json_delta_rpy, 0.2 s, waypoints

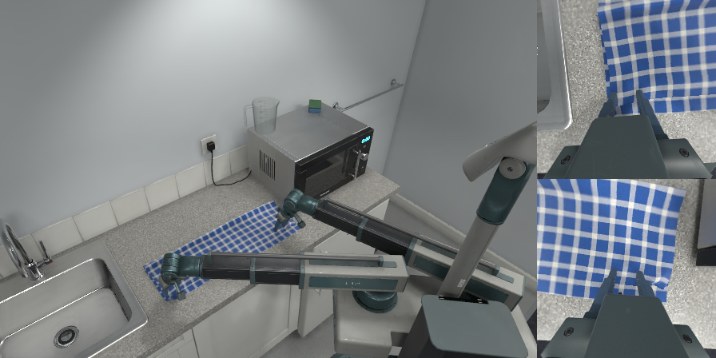R 426 525 934, 25 24 -94, 70 -71 0, 36. L 59 898 933, 25 24 -94, 70 -71 0, 35. Camera -704 448 2107, 78 9 -62, 12 -99 0

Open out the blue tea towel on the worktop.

{"right": {"position": {"x": -2.5, "y": -2.5, "z": 0.0}, "rotation": {"roll": 0.0, "pitch": 0.1, "yaw": 0.0}}, "left": {"position": {"x": -0.6, "y": 1.1, "z": -0.1}}}
